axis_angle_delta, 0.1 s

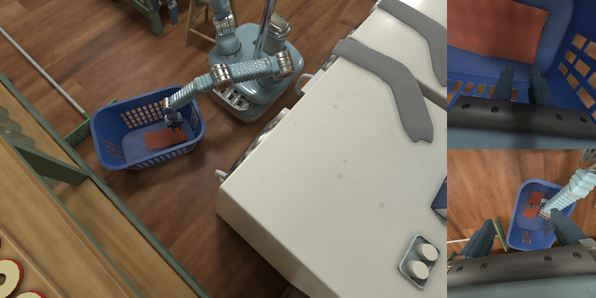R 424 -203 722, 0 0 -100, 0 100 0, 94. L 609 -72 129, 6 11 -99, -90 44 0, 28. Camera 876 478 1371, -28 -19 -94, -67 74 5

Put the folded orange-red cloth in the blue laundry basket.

right position: 0.0 0.0 0.0; rotation: -0.58 -0.81 -0.01 0.1
left position: 1.4 -1.5 5.0; rotation: -0.40 -0.92 0.00 2.4
